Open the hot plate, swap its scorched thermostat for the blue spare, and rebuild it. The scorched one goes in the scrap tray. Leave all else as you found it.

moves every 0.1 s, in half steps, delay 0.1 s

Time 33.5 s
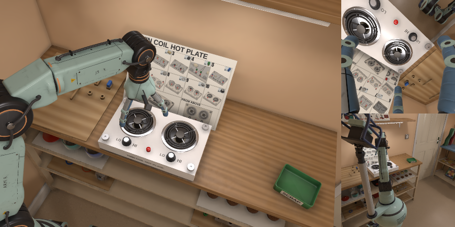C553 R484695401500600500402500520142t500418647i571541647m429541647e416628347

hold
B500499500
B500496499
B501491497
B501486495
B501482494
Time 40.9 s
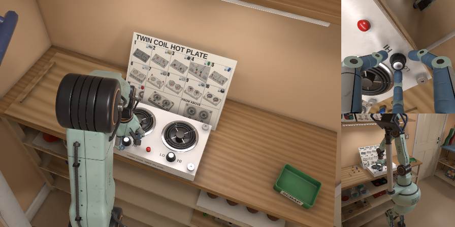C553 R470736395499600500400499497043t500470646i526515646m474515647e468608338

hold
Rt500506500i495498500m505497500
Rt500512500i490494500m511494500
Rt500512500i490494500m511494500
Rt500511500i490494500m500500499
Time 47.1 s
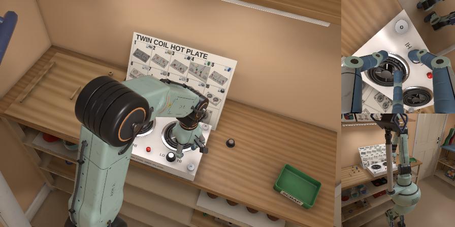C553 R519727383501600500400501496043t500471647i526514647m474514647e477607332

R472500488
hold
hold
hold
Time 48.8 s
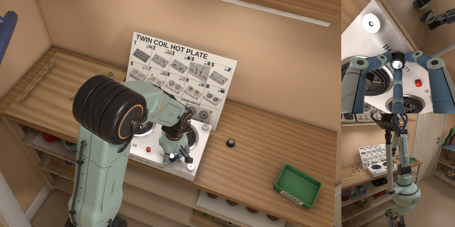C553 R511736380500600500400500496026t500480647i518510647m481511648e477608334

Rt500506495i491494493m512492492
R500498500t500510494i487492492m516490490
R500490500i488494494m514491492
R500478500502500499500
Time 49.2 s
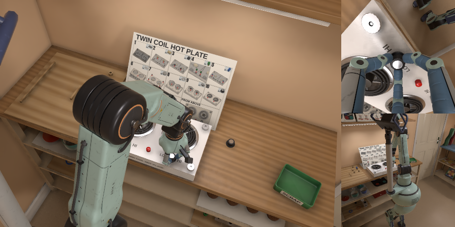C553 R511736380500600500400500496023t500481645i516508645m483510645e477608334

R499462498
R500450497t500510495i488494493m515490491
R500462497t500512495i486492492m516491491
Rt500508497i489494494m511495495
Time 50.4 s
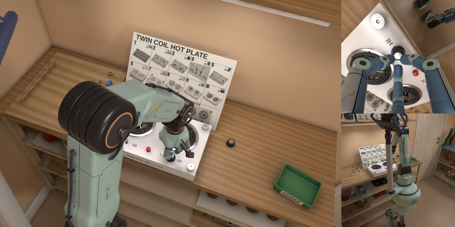C553 R511727380500600500400500496016t500483645i513508645m487507645e473606328

Rm492505501
hold
R500504500
R498526501
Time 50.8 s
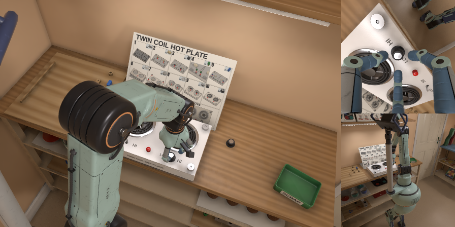C553 R511727380500600500400500496042t500471646i525514646m475514646e473606329

R497546502502500499500
R497546502
R497536502
R498518501
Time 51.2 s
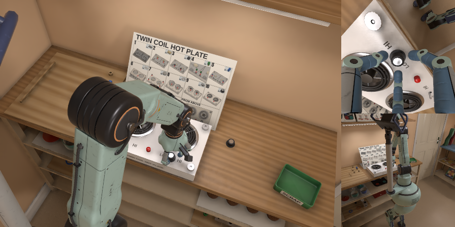C553 R510735381500600500400500496043t500471646i526515646m474515646e476607333

hold
hold
Rt500506500i494497500m506497500
Rt500511500i490495500m510494500
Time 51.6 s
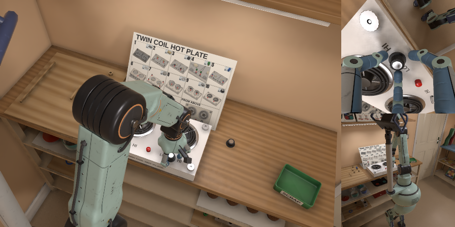C553 R510737381500600500400500496043t500471646i526515646m474515646e477608335

Rt500511500i490495500m510494500
Rt500511500i490494500m510494500
Rt500504498i494496497m508495496
Rt500512493i485491490m518488488
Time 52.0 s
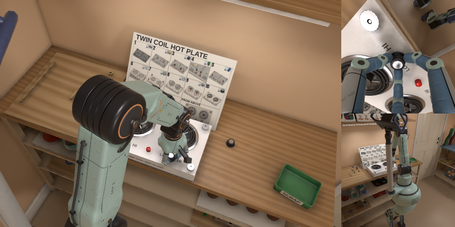C553 R510737381500600500400500496025t500480647i516510647m482511648e477608335

Rt500521486i475485480m529482477
Ri476487482m527483480
Ri477488484m526484481
R500490497i478489485m525483482
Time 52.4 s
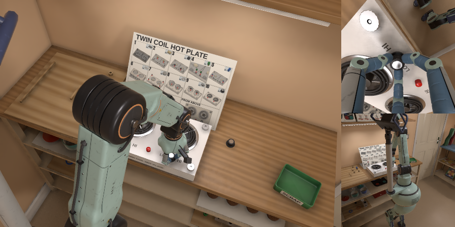C553 R510737381500600501400500496021t500481645i515507644m484511646e477608335

R500478497
R499460498t500520489
R499450498
R499468498m525482481
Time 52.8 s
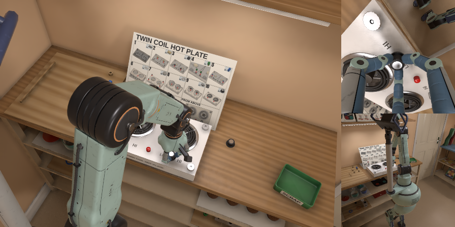C553 R510732380500600501400500496021t500481645i514508644m484511646e475607331

R500490500
hold
Rm525481481
R504500499i478489486
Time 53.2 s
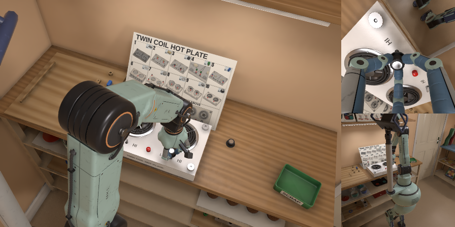C553 R510728380500600500400500496021t500481645i514508644m483511646e473606329

R525500497
R553500494
R589502490497500500500
R613504485
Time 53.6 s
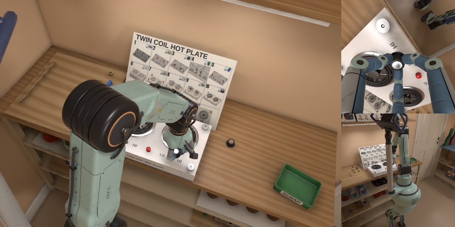C553 R516728380500600501400500496021t500481645i514508644m483510646e475606330

R624510484t500522488i477488485m526480479
R629516483t500525485i474486481m530478475
R629522483t500528483i470485477m533476471
R627528485t500529481i469484475m534476468
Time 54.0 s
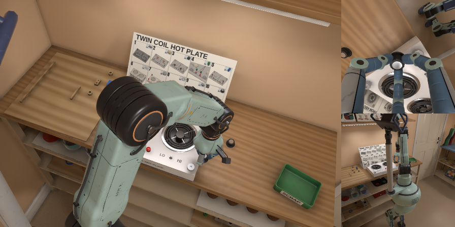C553 R542730377499600499400499496021t500481645i514508644m483510646e489612337

R624534484
R623538485i470484476
R620544485
R608550486
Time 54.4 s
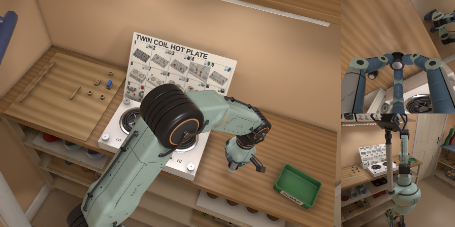C553 R569737373499600499400499496020t500482645i513508644m483510646e508623342

R585552491
R555550495
R526538498
R507524500
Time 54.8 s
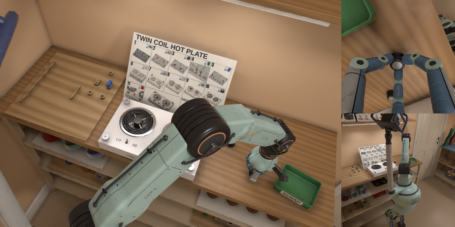C553 R588748371499600499400499496020t500482645i513508644m483510646e522635343

Rt500523487i476487484m528477476
Rt500520489i480490488m524479480
R498500501
Ri481489488m525480480
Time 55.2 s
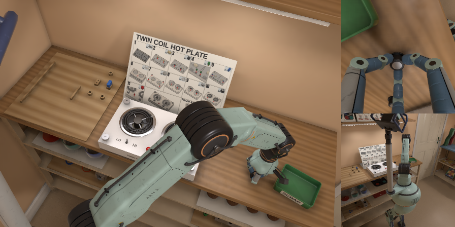C553 R589751371500600499400500496021t500481645i513508644m482510646e524637344

Rt500515493i486492492m520486487
R500502500t500504498i496497498m506495497
Rt500499500i501500500m499501500
Rt500497500i503502500m498502500
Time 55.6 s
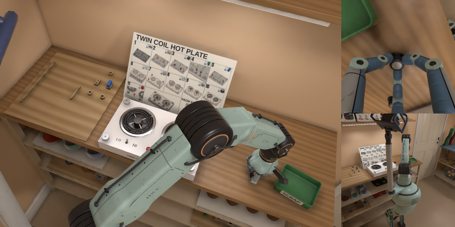C553 R589751371500600499400500496022t500480645i513509644m481510646e524637344

R500494500t500495500i506503500m496503500
R500482500t500492500i510505501m494504500
R500470500t500493501i509504502
R500466500t500496501m497502500
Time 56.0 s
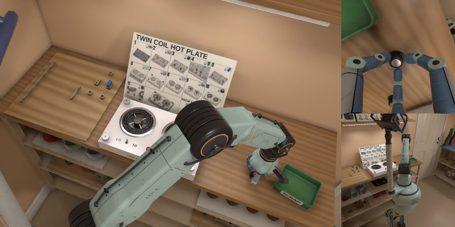C553 R589749371500600499400500496033t500475645i519512644m477512646e523636344

R500470500
R500484500
hold
hold
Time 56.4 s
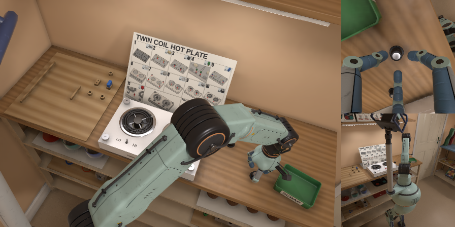C553 R589743371500600499400500496042t500471646i524514646m474514646e521634343

R500500500
Rt500498500i502501500m499501500
R487496507500504500500t500486500i513507500m489507500
R469490515500508500500t500475500i523513500m478513500
R438482527500514500500t500466500i530518500m470518500
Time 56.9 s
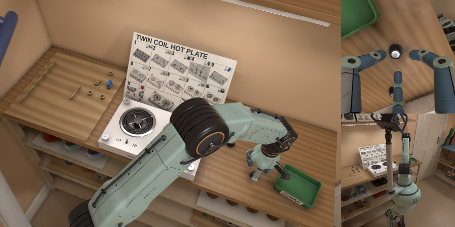C553 R587743372500600499400500498056t500463647i531517646m469518647e521633343

R410474540500522500500t500463500i534520500m466520500
R395470549500526500500t500473500i527516499m473516499
R389470551500526500500i516509499m484509499
R388472549500526503500t500493499
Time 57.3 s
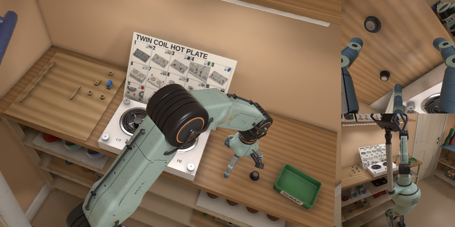C553 R567737381501600499401501514140t500422647i568539647m432539647e508624344

R386476550500528503500
R385480553501528502500t500498500
R384482554501528502500
R383484553501528502500
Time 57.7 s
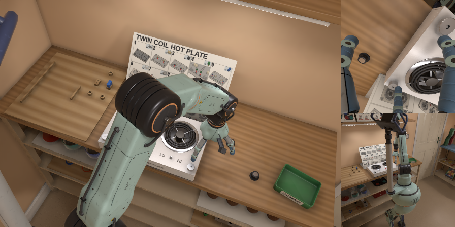C553 R542732392501600499406502535142t500418646i571541646m429541647e493617345

R383484553501528504500
R384486554501528504500
R385490553501528502500
R385492553501528502500
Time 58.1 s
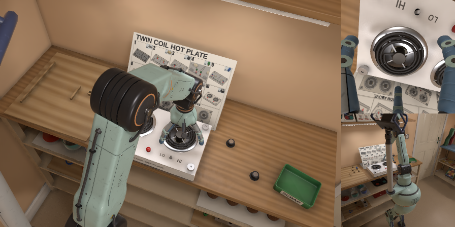C553 R517729403501600499416501554142t500418647i571541646m429541647e482613345

R384496554500528503500
R384500554501528504500
R387504552502526503500
R403504543501522502500
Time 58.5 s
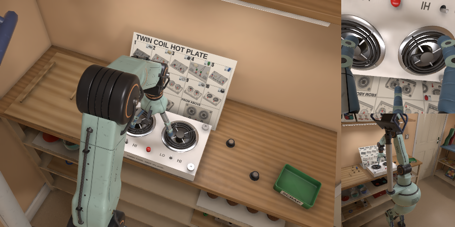C553 R491728415501600499429501571142t500418647i571541646m429541647e474613347

R430502533501518502500
R461500521501510502500
hold
hold
